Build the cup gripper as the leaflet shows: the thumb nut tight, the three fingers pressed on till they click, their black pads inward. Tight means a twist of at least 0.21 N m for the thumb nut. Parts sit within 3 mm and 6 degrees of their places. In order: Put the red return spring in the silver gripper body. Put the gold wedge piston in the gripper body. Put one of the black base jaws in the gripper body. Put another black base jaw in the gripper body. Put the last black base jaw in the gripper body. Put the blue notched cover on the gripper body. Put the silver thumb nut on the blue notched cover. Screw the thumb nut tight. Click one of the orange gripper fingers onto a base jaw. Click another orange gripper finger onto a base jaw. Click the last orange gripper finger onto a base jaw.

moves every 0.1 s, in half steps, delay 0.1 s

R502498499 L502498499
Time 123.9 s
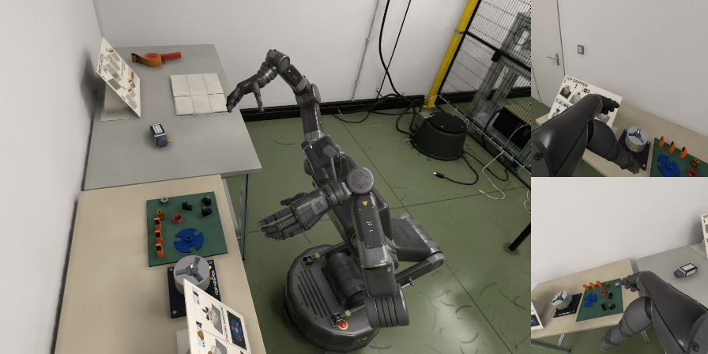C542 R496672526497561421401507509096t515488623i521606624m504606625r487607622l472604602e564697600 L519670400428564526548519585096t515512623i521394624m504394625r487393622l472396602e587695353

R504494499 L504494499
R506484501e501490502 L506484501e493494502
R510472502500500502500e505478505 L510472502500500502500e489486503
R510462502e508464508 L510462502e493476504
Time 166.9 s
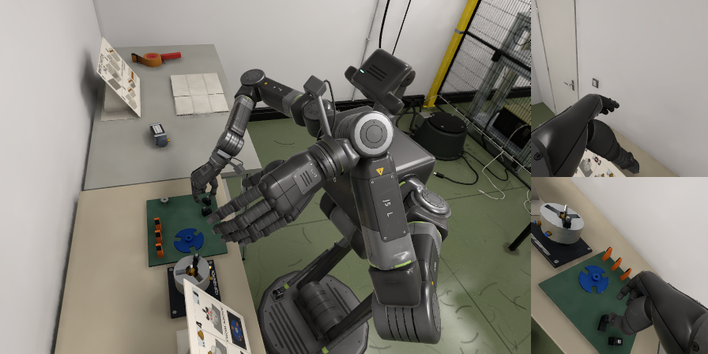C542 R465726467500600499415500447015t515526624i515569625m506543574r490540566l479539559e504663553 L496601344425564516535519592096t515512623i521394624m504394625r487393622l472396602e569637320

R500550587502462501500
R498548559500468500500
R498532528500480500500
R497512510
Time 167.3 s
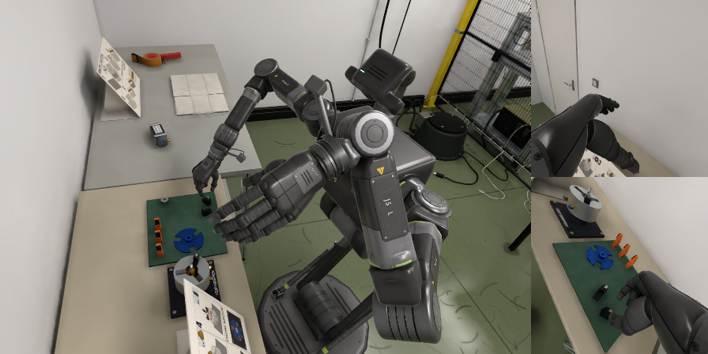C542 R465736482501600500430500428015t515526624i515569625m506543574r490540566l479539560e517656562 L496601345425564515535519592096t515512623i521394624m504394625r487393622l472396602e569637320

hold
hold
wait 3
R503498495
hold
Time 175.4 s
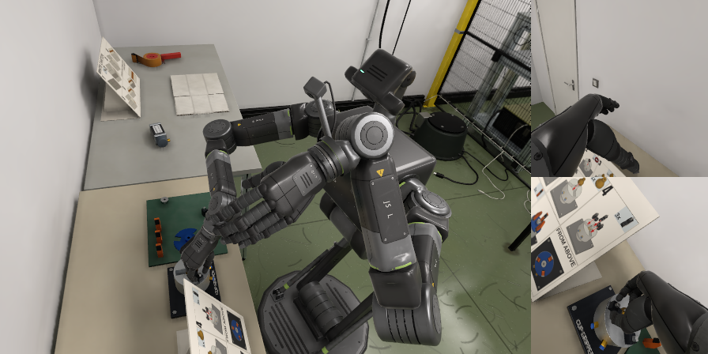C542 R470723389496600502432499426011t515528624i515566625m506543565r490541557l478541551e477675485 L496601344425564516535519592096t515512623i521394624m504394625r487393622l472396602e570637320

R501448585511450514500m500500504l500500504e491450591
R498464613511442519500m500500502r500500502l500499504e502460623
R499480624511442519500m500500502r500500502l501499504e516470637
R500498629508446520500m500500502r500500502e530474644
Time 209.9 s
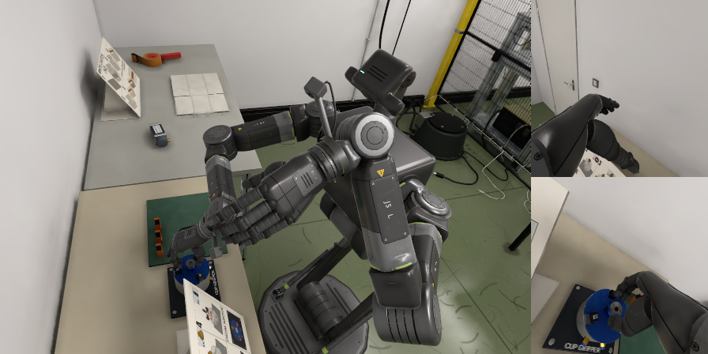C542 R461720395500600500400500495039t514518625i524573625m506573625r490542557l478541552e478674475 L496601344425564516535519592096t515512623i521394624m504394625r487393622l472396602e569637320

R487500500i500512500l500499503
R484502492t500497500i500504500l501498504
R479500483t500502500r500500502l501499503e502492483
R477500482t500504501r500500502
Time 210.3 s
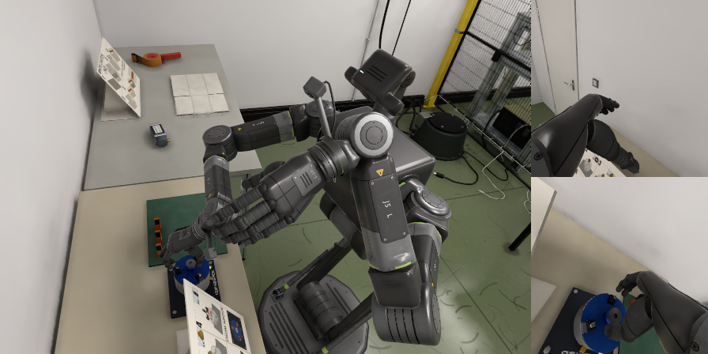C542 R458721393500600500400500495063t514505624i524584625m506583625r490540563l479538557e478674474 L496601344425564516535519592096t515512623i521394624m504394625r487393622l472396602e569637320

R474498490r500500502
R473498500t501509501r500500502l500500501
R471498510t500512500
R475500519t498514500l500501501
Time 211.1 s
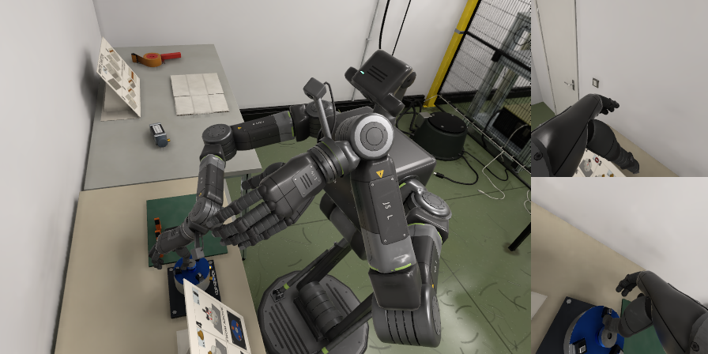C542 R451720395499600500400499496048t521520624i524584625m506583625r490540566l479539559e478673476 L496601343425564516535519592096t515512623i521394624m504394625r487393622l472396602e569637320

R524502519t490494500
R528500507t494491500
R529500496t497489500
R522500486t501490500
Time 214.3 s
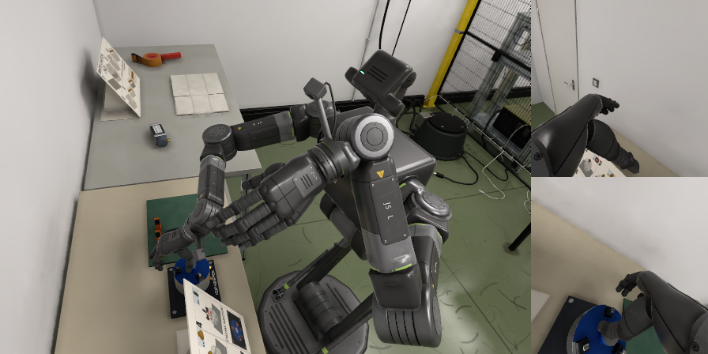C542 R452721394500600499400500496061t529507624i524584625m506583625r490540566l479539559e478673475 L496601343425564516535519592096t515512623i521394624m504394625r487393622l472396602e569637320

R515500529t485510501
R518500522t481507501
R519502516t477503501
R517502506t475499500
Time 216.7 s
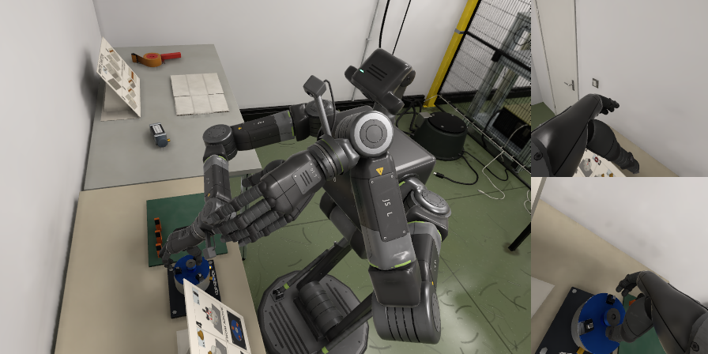C542 R458722394500600500400500495063t516505624i524584625m506583625r490540566l479539559e478674476 L496601344425564515535519592096t515512623i521394624m504394625r487393622l472396602e570637320

R506498496t500504500
Rt495504500
hold
hold
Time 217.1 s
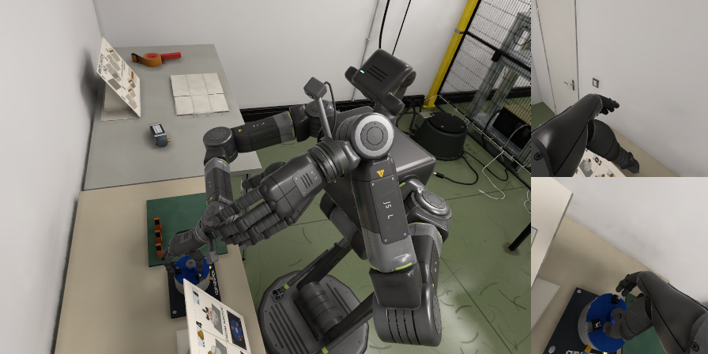C542 R460721393500600500400500495059t517509625i524584625m506583625r490540566l479539559e479674474 L496601344425564516535519592096t515512623i521394624m504394625r487393622l472396602e570637320

hold
R487498496t499501500
R473498491
R467498495498500499500
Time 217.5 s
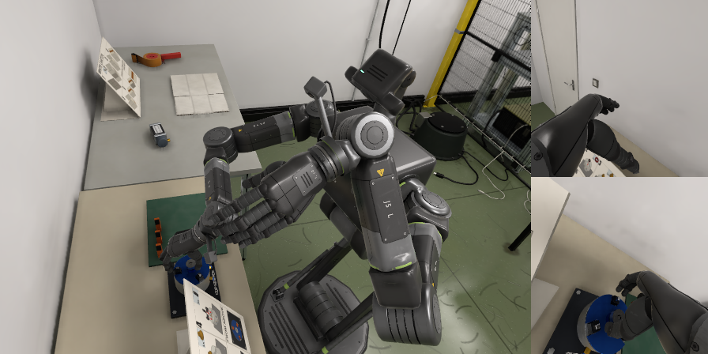C542 R458722392500600500400500495059t515509625i524584625m506583625r490540566l479539559e479674473 L496601344425564516535519592096t515512623i521394624m504394625r487393622l472396602e570637320

R467498504
R472498513t499507500
R474498521t497509500e494490517
R481498529t494510499
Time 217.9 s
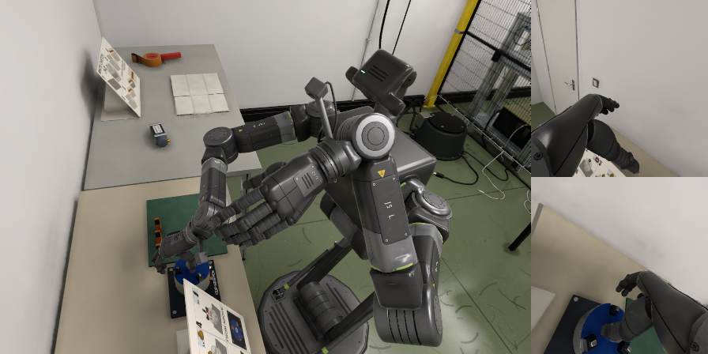C542 R453722391500600499400500495064t521504624i524584625m506583625r490540566l479539559e479674473 L496601343425564516535519592096t515512623i521394624m504394625r487393622l472396602e570637320

R490498535t491511499
R501498534
R510498534t484507500
R520500528t481500500
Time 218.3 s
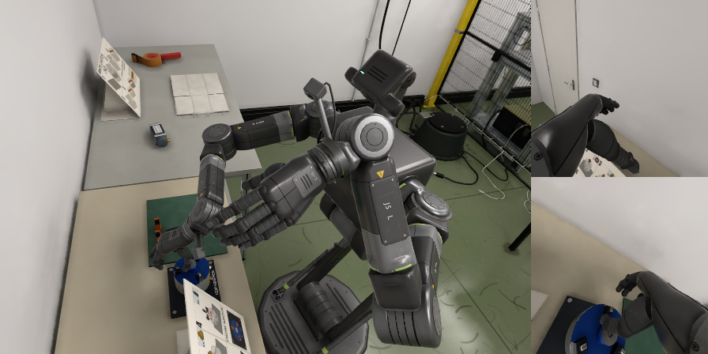C542 R452721395500600499400500497049t527520623i524584625m506583625r490540566l479539559e478673476 L496601343425564516535519592096t515512623i521394624m504394625r487393622l472396602e569637320

R530502517t483492500
R530502499t489488500
R527502486t495486501
R515500478t499491500
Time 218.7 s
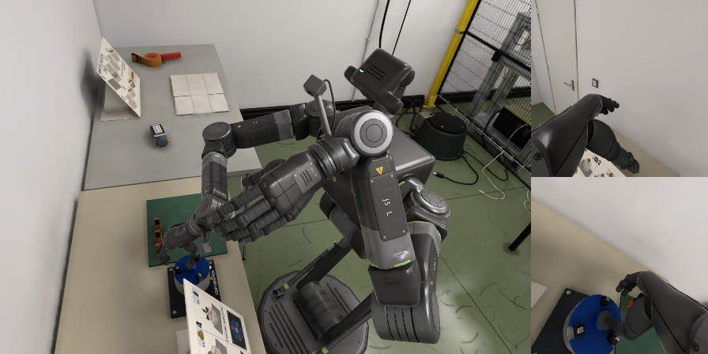C542 R456721398500600499400500496053t505515623i524584625m506583625r490540566l479539559e478674479 L496601345425564516535519591096t515512623i521394624m504394625r487393622l472396602e569637320

R507500477t503494501
R495498478t506497501
R490496480t508500501
R485496477t511504501
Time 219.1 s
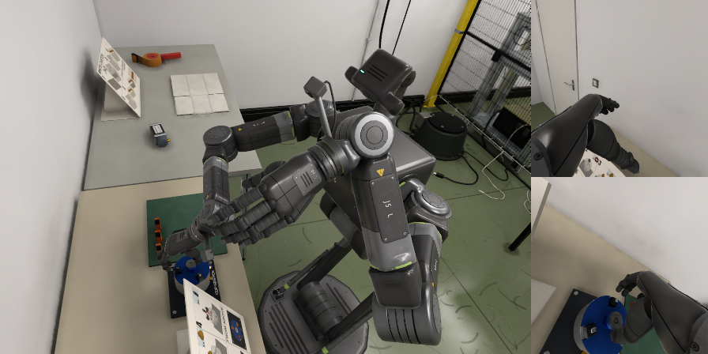C542 R457722393500600500400500495066t503502623i524584625m506583625r490540566l479539559e479674475 L496601344425564516535519592096t515512623i521394624m504394625r487393622l472396602e570637320

R485496475t514509502
R486496482t512512501
Rt507511500
Rt500503500
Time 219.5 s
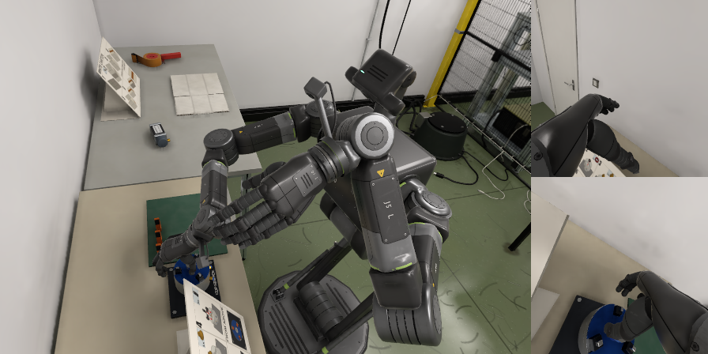C542 R455722389500600500400500495059t517510624i524584625m506583625r490540566l479539559e480674470 L496601343425564516535519592096t515512623i521394624m504394625r487393622l472396602e570637320

Rt497500500
hold
Rt498499500
hold
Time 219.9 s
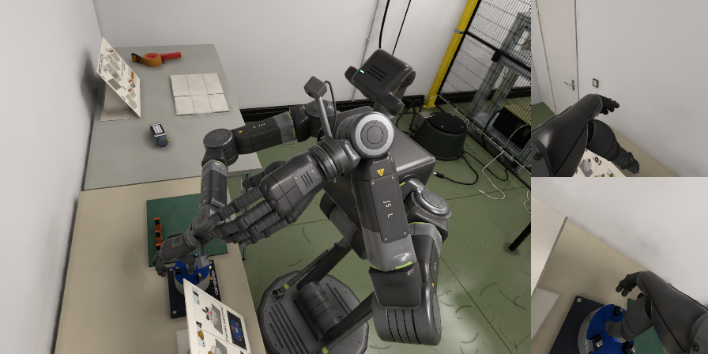C542 R455722389500600499400500495057t516511624i524584625m506583625r490540566l479539559e479674470 L496601344425564516535519592096t515512623i521394624m504394625r487393622l472396602e570637320

R496498507
R493498510
R492498512
R494498513
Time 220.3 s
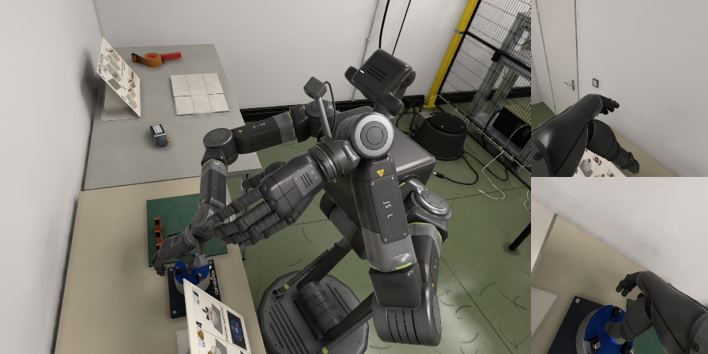C542 R454722390500600499400500495058t516510624i524584625m506583625r490540566l479539559e479674471 L496601344425564516535519592096t515512623i521394624m504394625r487393622l472396602e570637320

R493498514502500501500
R490498515t497501500
R490498515t495502500
R491498518t493503500
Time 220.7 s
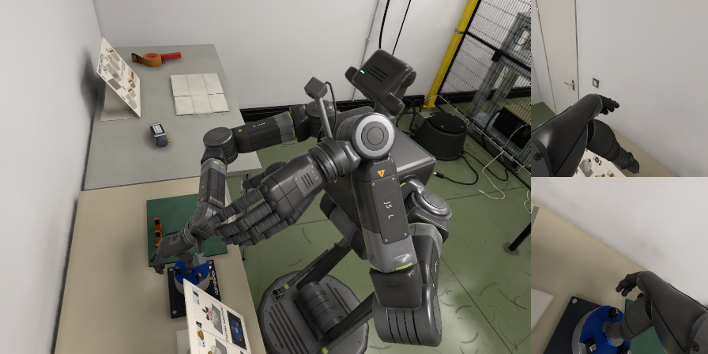C542 R452722391500600500400500496060t520508624i524584625m506583625r490540566l479539559e479674472 L496601343425564516535519592096t515512623i521394624m504394625r487393622l472396602e570637320

R494498522t491503500
R493498523t489503499e494492517
R495498524t486502499
R504498502500500500500t485499499
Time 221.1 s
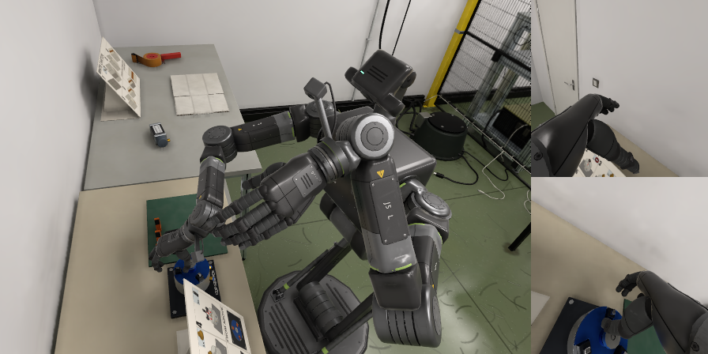C542 R451721393499600500400499496054t523514624i524584625m506583625r490540566l479539559e478673474 L496601343425564516535519592096t515512623i521394624m504394625r487393622l472396602e569637320

Rt485495499
Rt489492499
Rt493489500
Rt494487500
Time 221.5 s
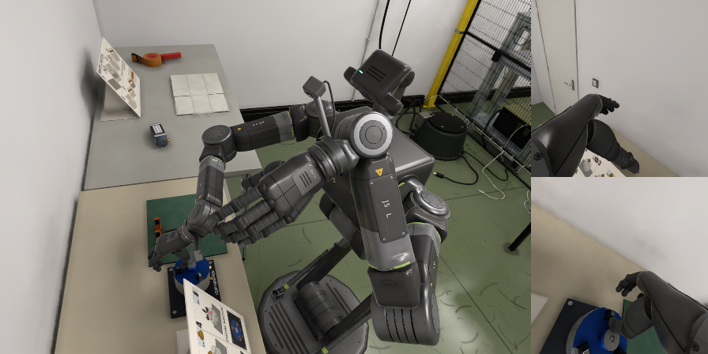C542 R451721392499600499400499497049t512519623i524584625m506583625r490540566l479539559e478673474 L496601344425564516535519592096t515512623i521394624m504394625r487393622l472396602e569637320

Rt495485500
Rt497483500
Rt498482500
Rt498481500
R509500504t498480499
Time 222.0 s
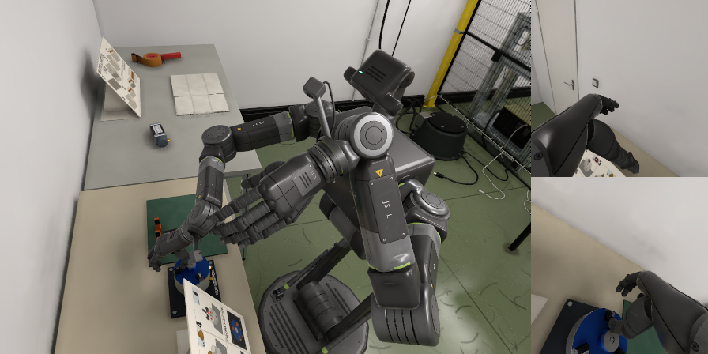C542 R450721392499600499400499497051t512518624i524584625m506583625r490540566l479539559e478672474 L495601344425564516535519592096t515512623i521394624m504394625r487393622l472396602e569637320

R510502507t499479499
R510502512501498498500t499479498
R511504514t498478498
R510504516t497478498
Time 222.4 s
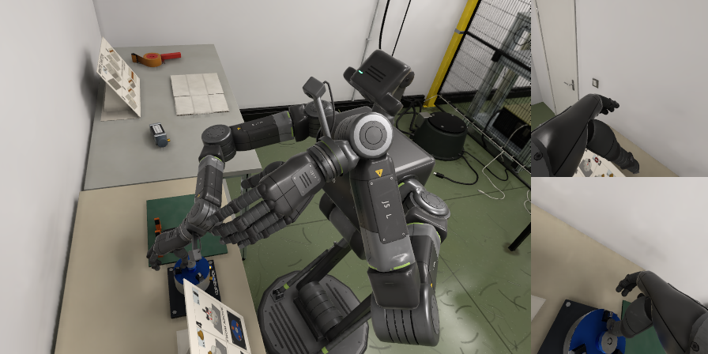C542 R450721393499600499400499497053t515515624i524584625m506583625r490540566l479539559e478672475 L495601344425564516535519592096t515512623i521394624m504394625r487393622l472396602e570637320

R513506515t495478498
R517506515t493478498
R522506515t491478497
R524506514t490478497
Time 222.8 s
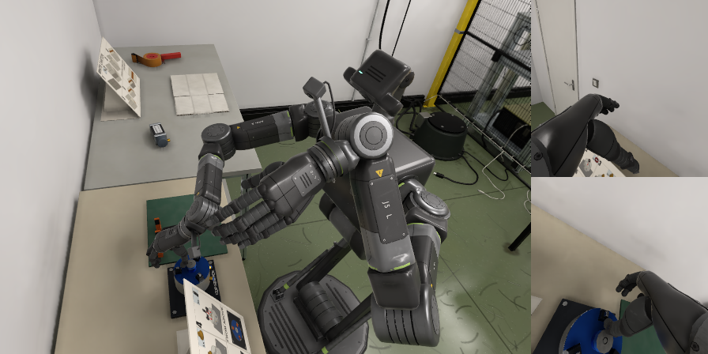C542 R449721395499600499400499498054t519514624i524584625m506583625r490540566l479539559e478673477 L496601344425564516535519592096t515512623i521394624m504394625r487393622l472396602e570637320

R528506511
R529506505t497478497
R521502502t504488498
R513500500t505504500
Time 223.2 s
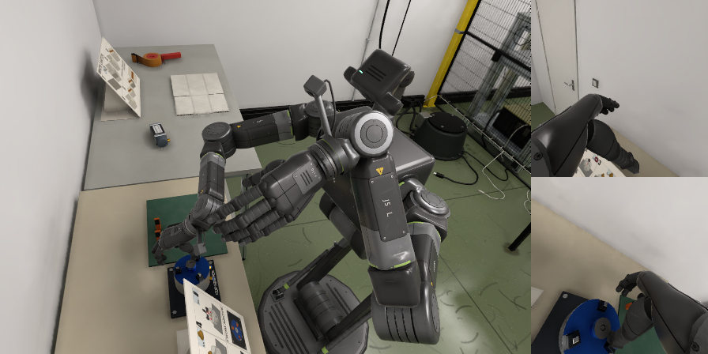C542 R453722398500600500400500496072t508496622i524584625m506583625r490540566l479539559e478673479 L496601345425564515535519592096t515512623i521394624m504394625r487393622l472396602e570637320

R511500501501500498500t505512503
R512500499t504515503
R512498497t503514502
R512498495t504512501
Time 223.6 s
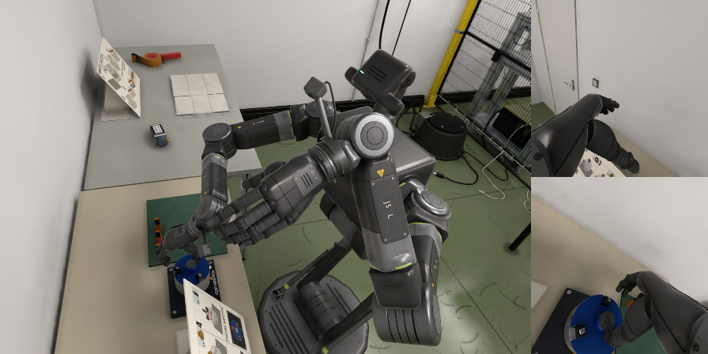C542 R455722397501600500400501496067t512501624i524584625m506583625r490540566l479539559e478674478 L496601344425564516535519592096t515512623i521394624m504394625r487393622l472396602e570637320

R509498491t505511500
R505498489t506510500
R503498486t507509500
R501498485t508510500
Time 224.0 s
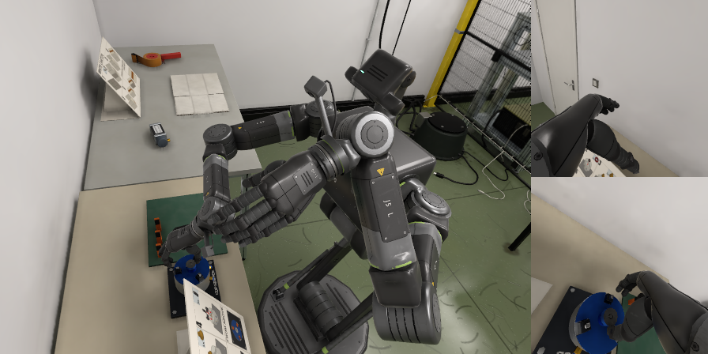C542 R457722396501600500400501496061t510508624i524584625m506583625r490540566l479539559e478674477 L496601344425564516535519592096t515512623i521394624m504394625r487393622l472396602e569637320

R496498485t509510500
R493498488t509512500
R490498488t508513500
R486498491t504513500
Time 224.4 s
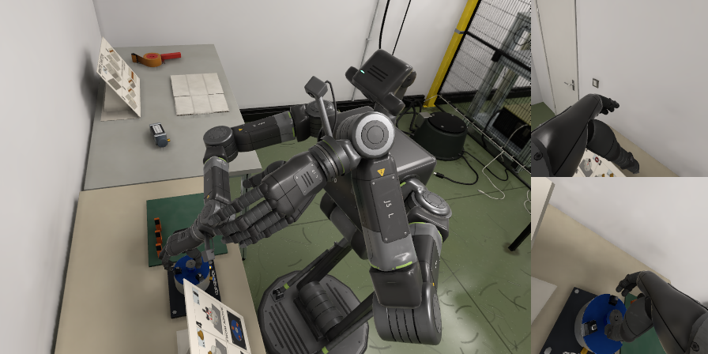C542 R458722394501600500400501496061t517507624i524584625m506583625r490540566l479539559e479674474 L496601344425564516535519592096t515512623i521394624m504394625r487393622l472396602e569637320

R484498497t501512500
R484496501t498509500
R486496502t496506500
R487496505t494503500
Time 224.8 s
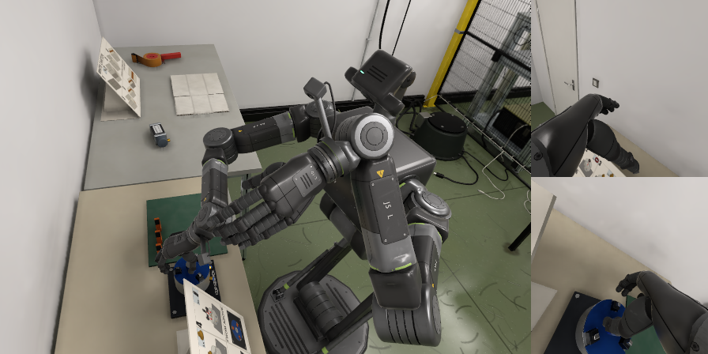C542 R456722391501600500400501496052t522516625i524584625m506583625r490540566l479539559e479674473 L496601343425564516535519592096t515512623i521394624m504394625r487393622l472396602e569637320

R488498507t493501500
R486498511t493499499
R487498514t492498499
R488498516t490497499
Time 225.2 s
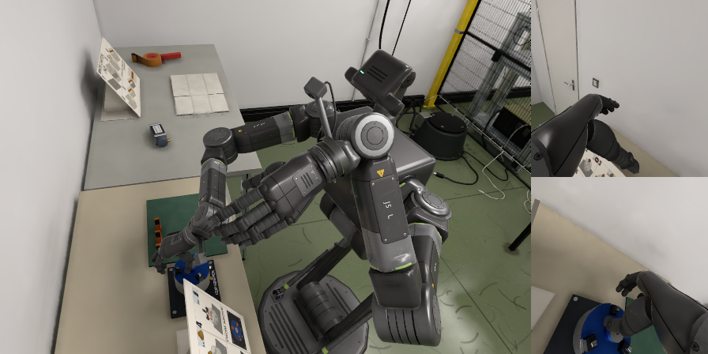C542 R453722391501600500400501496051t521517625i524584625m506583625r490540566l479539559e479674473 L496601344425564516535519592096t515512623i521394624m504394625r487393622l472396602e569637320

R493498519t489496500
R497498521t488494500
R500498522t487492500
R503500521t487488499
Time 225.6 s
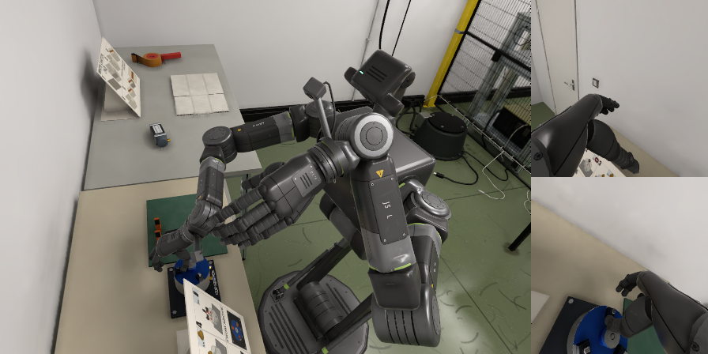C542 R451722393501600500400501497049t519519624i524584625m506583625r490540566l479539559e478674474 L496601344425564516535519592096t515512623i521394624m504394625r487393622l472396602e569637320

R509502518t489485499
R513502515t493484499
R514500511t498485500
R514500507t502487500
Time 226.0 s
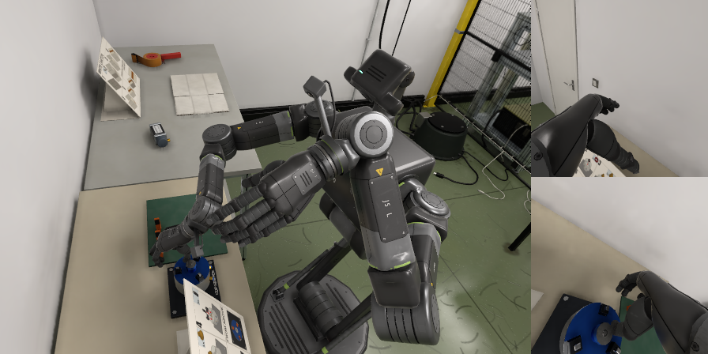C542 R451722397501600500400501497054t506514623i524584625m506583625r490540566l479539559e478674477 L496601344425564516535519592096t515512623i521394624m504394625r487393622l472396602e569637320

R515500505t505492500
R513500504t508496501
R514498503t509500501
R513498500t508503501
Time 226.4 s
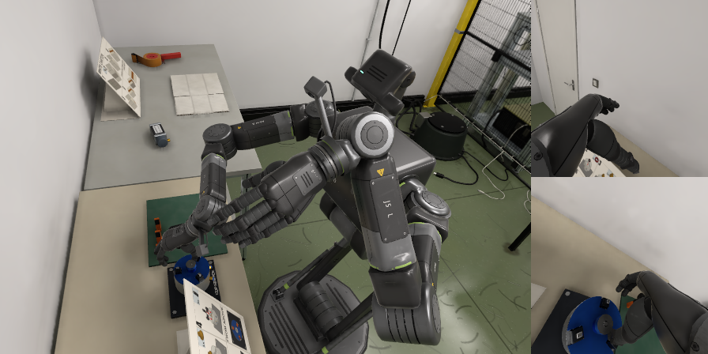C542 R454722398501600500400501496067t508502623i524584625m506583625r490540566l479539559e478675479 L496601344425564516535519592096t515512623i521394624m504394625r487393622l472396602e570637320

R512498497t508505501
R512498493t507505501
R512496490t507506501
R508496488t506507500
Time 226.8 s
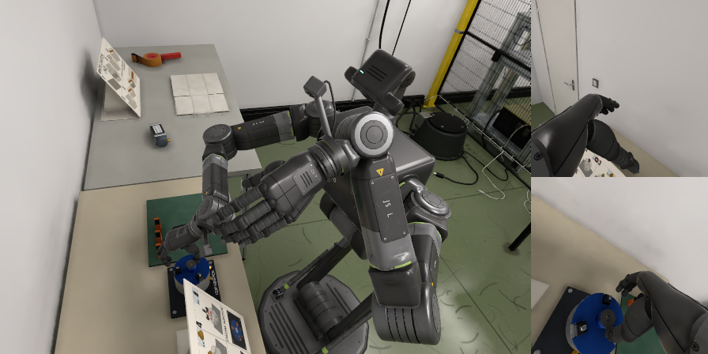C542 R456722397501600500400501496064t513504624i524584625m506583625r490540566l479539559e478675478 L496601344425564516535519592096t515512623i521394624m504394625r487393622l472396602e569637320

R503496488t507507500
R502498487t507508500
R497496488t506509500
R495496488t504510500
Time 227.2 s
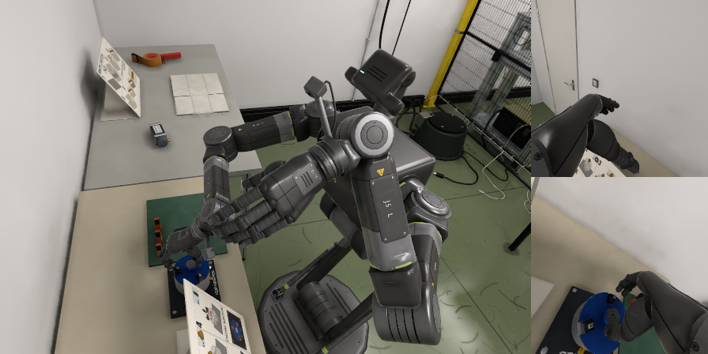C542 R458722395501600500400501496063t516505624i524584625m506583625r490540566l479539559e479675476 L496601344425564516535519592096t515512623i521394624m504394625r487393622l472396602e569637320

R492496489t504510500
R489496490t502511500
R487496494t501511500
R486496497t498510500
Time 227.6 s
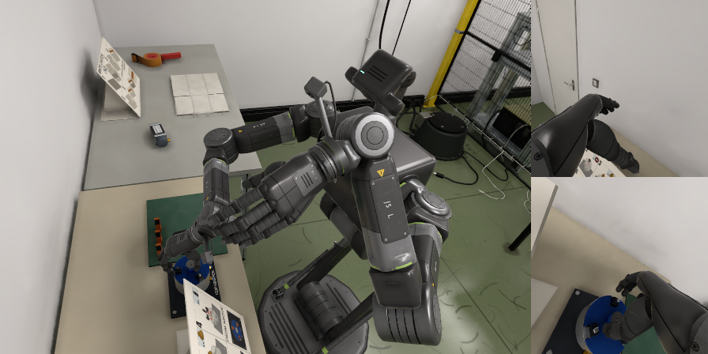C542 R457722392501600500400501496060t520508624i524584625m506583625r490540566l479539559e479675473 L496601344425564516535519592096t515512623i521394624m504394625r487393622l472396602e569637320

R484498501t497509500
R483498503t496508500
R485498508t494505499
R486496511t493503499
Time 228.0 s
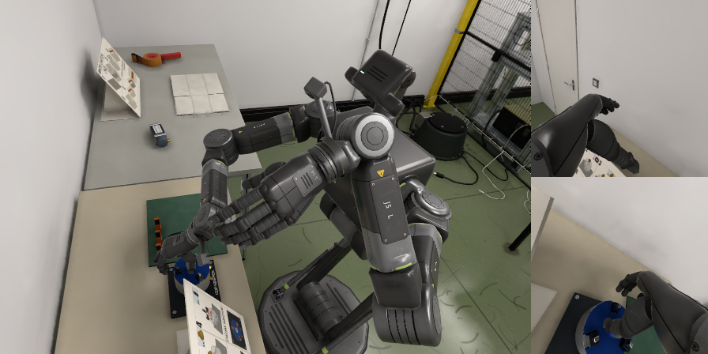C542 R455722391501600500400501496054t521514625i524584625m506583625r490540566l479539559e479675472 L496601344425564516535519592096t515512623i521394624m504394625r487393622l472396602e569637320

R484496514t492503499
R483498516t491503500
R486498520t490503500e496492513
R489498523t488503499
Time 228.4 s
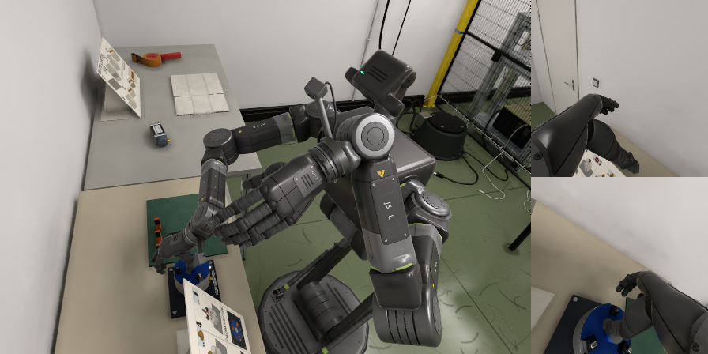C542 R453722391501600500400501496056t521512624i524584625m506583625r490540566l479539559e479675473 L496601343425564516535519592096t515512623i521394624m504394625r487393622l472396602e569637320

R492498525t486501499
R501498503500500500500t483501499
Rt482500499
R502498501t480500499
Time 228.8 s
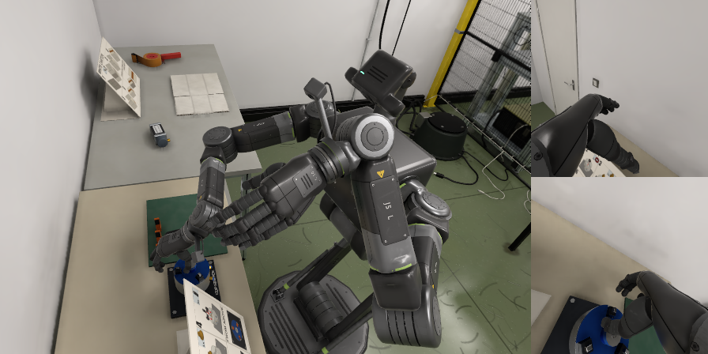C542 R452722392501600499400501497055t523513624i524584625m506583625r490540566l479539559e479674474 L496601343425564516535519592096t515512623i521394624m504394625r487393622l472396602e569637320

Rt483498498
Rt482497498
Rt482496498
R497498510502496501500t492504499i500495500m500496500
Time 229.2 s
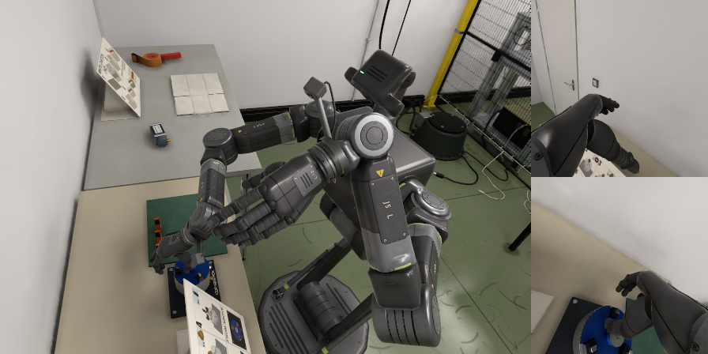C542 R453722391501600499400501498054t518514624i524584625m506583625r490540566l479539559e479674473 L496601344425564516535519592096t515512623i521394624m504394625r487393622l472396602e569637320

R495496506t496504500i500489501m500490501
R493494501t497504500i500495500m500495500
R492490498502498501500t497504500i500495500m500495500
R496486494502496501500t499504500i500497500m500497500
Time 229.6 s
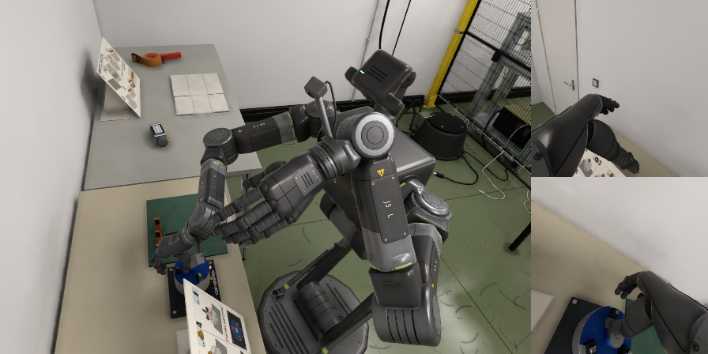C542 R452722391500600499400500497044t516517624i524576626m506576625r490540566l479539559e479674472 L496601344425564516535519592096t515512623i521394624m504394625r487393622l472396602e569637320

R500482496500488500500t500502500i500497500m500498500r500500499
R506480501500474500500t500507499i500495499m500496499r500500497l500500498
R515482510500456500500t499500500i500499500m500499500r500499500l501500500
R524486514500440500500t499500500r500500501l500500501
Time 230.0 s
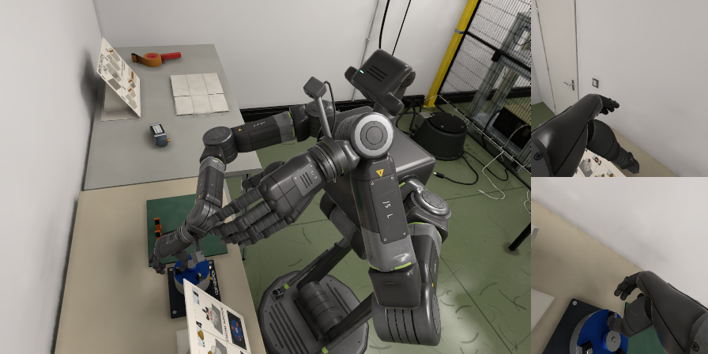C542 R452719390500600500401500489037t515521624i524572625m506573625r490540565l479539559e479673473 L496601344425564516535519592096t515512623i521394624m504394625r487393622l472396602e569637320

R530490517500432500500
R533494518501430498500t500499500i500501500m500501500e492492567
R534496517500428500500e494490562
R532498516500430500500
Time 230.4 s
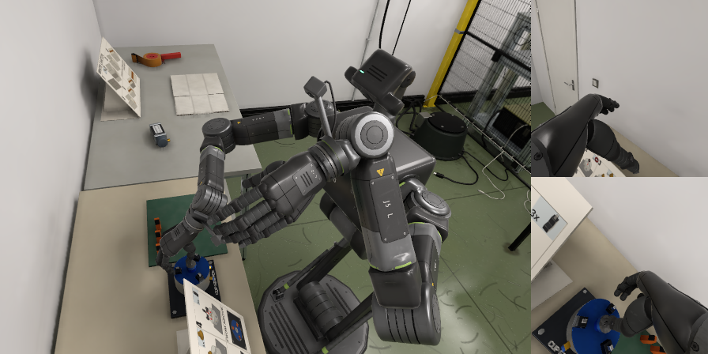C542 R457717392500600501414501448036t515521624i524572625m506572625r490540566l478539560e477672484 L496601344425564516535519592096t515512623i521394624m504394625r487393622l472396602e570637320

R531502515500432500500
R525510512500440500500
R514522509498460499500
R505526504498480499500
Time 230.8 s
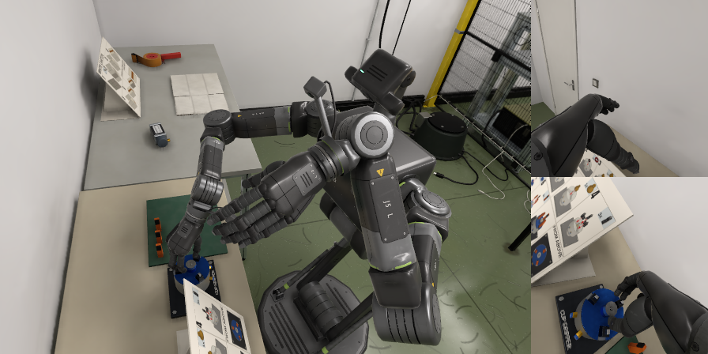C542 R462718395499600501446501416037t515520624i524573625m506573625r490540566l478539560e476671494 L496601344425564516535519592096t515512623i521394624m504394625r487393622l472396602e570637320

R501518503
hold
hold
hold
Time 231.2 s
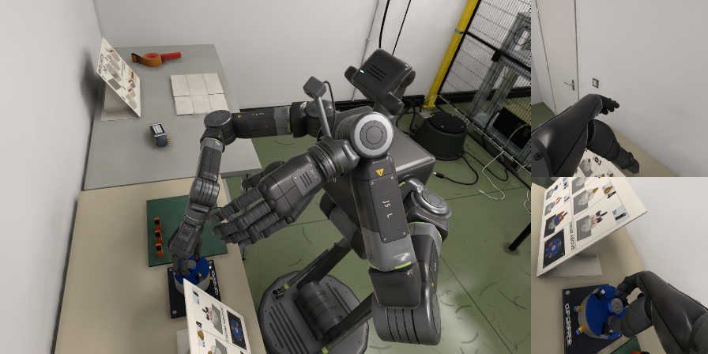C542 R463722395499600501454500411037t515520624i524573625m506573625r490540566l478539560e477673496 L496601344425564516535519592096t515512623i521394624m504394625r487393622l472396602e570637320

Rt500504500i500496500m500496500
Rt500510500i500490500m500490500
Rt500512500i500488500m500488500
Rt500506500i500495500m500495500
Rt501511497i499496498m500498498r500500499l501500499
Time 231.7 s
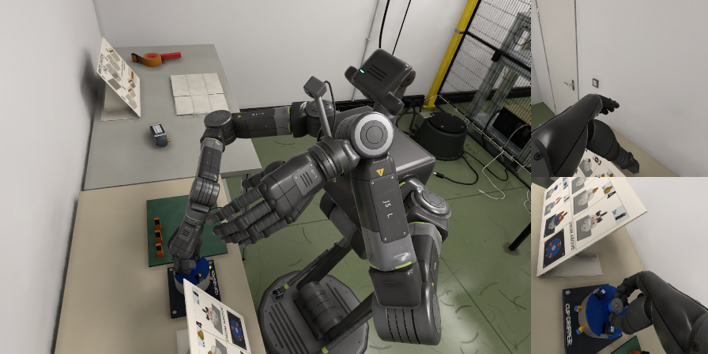C542 R463722395499600501453500411023t515527625i524566626m506565625r490540566l478539560e477673496 L496601344425564516535519592096t515512623i521394624m504394625r487393622l472396602e570637320

Rt503523491i498490496m499493495r500500497l501500497
Rt504532486i498485494m499488493
R500496500500500500500t504530488r500500497l501500497
R500494500500506500500t504531487i497483494m500486495r500500497l500500498
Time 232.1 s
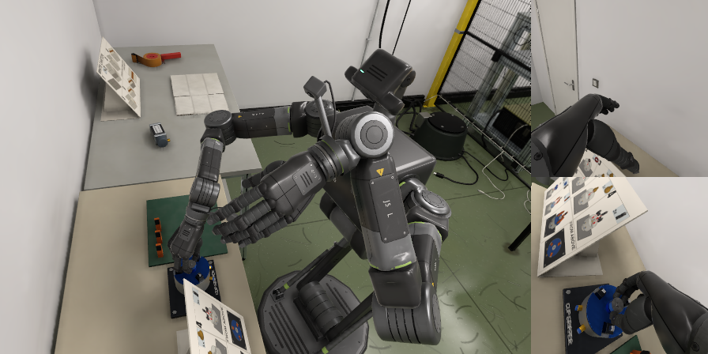C542 R463722396500600501453501411020t515530624i524565625m505564624r490540563l479539557e477673496 L496601344425564516535519592096t515512623i521394624m504394625r487393622l472396602e570637320

R503492499500520500500l500500498
R504492500498532499500m500487495r500500497l500500498
R504492500498536499500l500501498
R503492499500536500500m500486494r500501497l500501498e498498481
